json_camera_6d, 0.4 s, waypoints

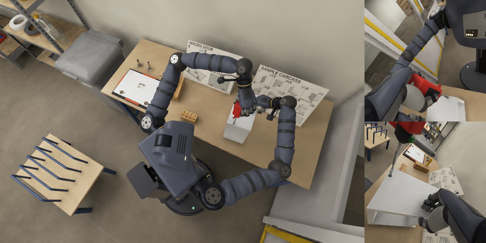R 431 -67 1083, 10 37 92, -72 -61 33, 21, tips 15 29 124, 21 65 126, 4 65 125, -13 66 122, -28 68 109. L 286 -59 914, 11 36 92, -22 -90 38, 31, tips 32 -25 123, 18 -74 126, 3 -67 124, -12 -62 121, -28 -83 110. Base. Camera 1282, -11 -40 -91
{"right": {"position": [0.431, -0.067, 1.083], "rotation": [-0.685, 0.698, -0.210, -0.722, -0.611, 0.325], "gripper": 0.021, "thumb": [0.015, 0.029, 0.124], "index": [0.021, 0.065, 0.126], "middle": [0.004, 0.065, 0.125], "ring": [-0.013, 0.066, 0.122], "little": [-0.028, 0.068, 0.109]}, "left": {"position": [0.286, -0.059, 0.914], "rotation": [-0.969, 0.246, 0.021, -0.220, -0.899, 0.380], "gripper": 0.031, "thumb": [0.032, -0.025, 0.123], "index": [0.018, -0.074, 0.126], "middle": [0.003, -0.067, 0.124], "ring": [-0.012, -0.062, 0.121], "little": [-0.028, -0.083, 0.110]}, "base": [0.000, 0.000, 0.000]}

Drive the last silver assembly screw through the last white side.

{"right": {"position": [0.435, -0.060, 1.101], "rotation": [-0.690, 0.691, -0.214, -0.714, -0.603, 0.356], "gripper": 0.029, "thumb": [0.015, 0.029, 0.124], "index": [0.022, 0.080, 0.128], "middle": [0.004, 0.065, 0.126], "ring": [-0.013, 0.066, 0.122], "little": [-0.028, 0.068, 0.109]}, "left": {"position": [0.289, -0.059, 0.922], "rotation": [-0.972, 0.236, 0.018, -0.210, -0.895, 0.393], "gripper": 0.017, "thumb": [0.026, -0.069, 0.102], "index": [0.020, -0.043, 0.115], "middle": [0.004, -0.056, 0.120], "ring": [-0.012, -0.062, 0.121], "little": [-0.027, -0.084, 0.110]}, "base": [0.000, 0.000, 0.001]}
